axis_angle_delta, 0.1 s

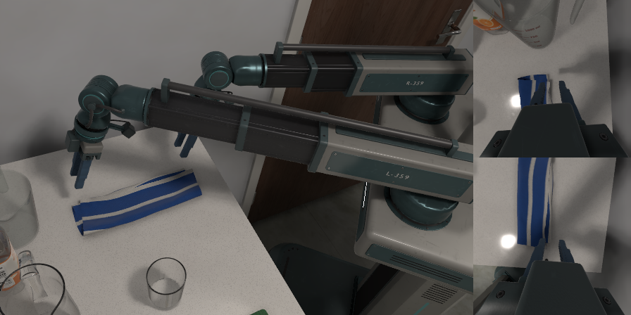R 603 139 1000, 21 20 -96, 70 -71 0, 28. L 783 324 1000, 21 20 -96, 70 -71 0, 28. Camera 361 856 1836, 9 -66 -74, -94 -30 15

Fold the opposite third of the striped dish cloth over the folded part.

right position: 0.0 0.0 2.7; rotation: -0.71 0.71 -0.01 1.0
left position: 0.0 0.0 2.8
